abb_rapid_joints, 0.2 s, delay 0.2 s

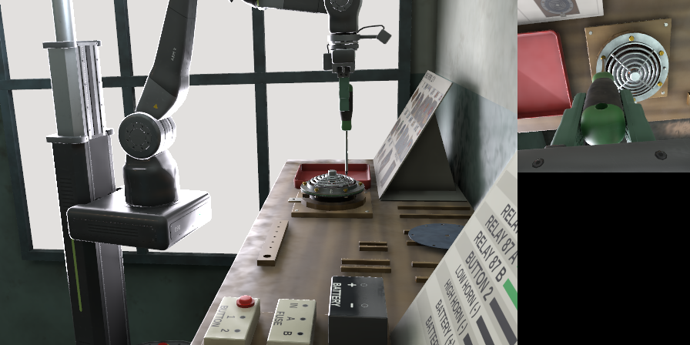R joints -8 29 70 0 81 -4, 578 8 222, 1 0 -100, 21 -98 0, 31. Torso joints 424. Base. Camera 893 -1253 378, -38 90 -23, 93 38 -4
MoveAbsJ [-8.1,28.5,69.5,0.0,81.5,-4.2], vmax, fine, tool0;
g_MoveTo 31.4;
Set_torso [423.8];
Set_base [0.0,0.0,0.0];

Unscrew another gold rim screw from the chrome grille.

MoveAbsJ [-8.1,28.9,69.1,-0.3,81.8,-7.1], vmax, fine, tool0;
g_MoveTo 21.4;
Set_base [0.0,-0.1,0.0];
